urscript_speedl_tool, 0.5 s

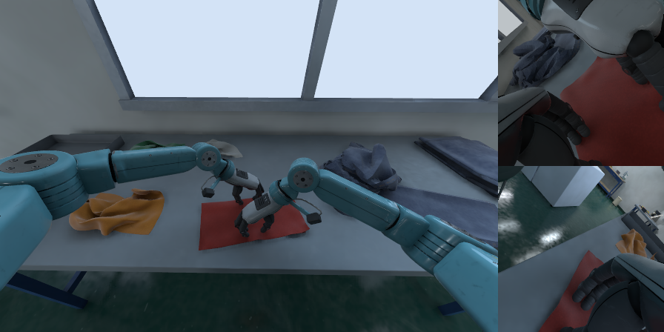R 17 450 247, -4 100 0, -99 -4 -17, 33, tips 15 23 124, 21 71 125, 4 71 125. L -3 451 355, 4 100 1, -98 4 -17, 32, tips 15 -23 124, 21 -70 125, 4 -70 126. Base. Head 0 40. Camera 467, 0 64 77, 100 0 0

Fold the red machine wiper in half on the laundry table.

speedl(in_tool([0.002, 0.001, 0.000, -0.01, 0.01, 0.00]), a=5) # right
rq_move(255) # right
set_thumb([0.003, 0.045, -0.013]) # right
set_index([-0.001, -0.030, -0.008]) # right
set_middle([0.000, -0.017, -0.006]) # right
speedl(in_tool([0.000, 0.000, 0.000, 0.00, 0.00, 0.00]), a=5) # left
rq_move(189) # left
set_thumb([0.000, -0.004, -0.001]) # left
set_index([0.000, 0.003, 0.000]) # left
set_middle([0.000, 0.004, -0.001]) # left
set_base([0.000, 0.000, 0.000])
set_head([0.00, 0.00])
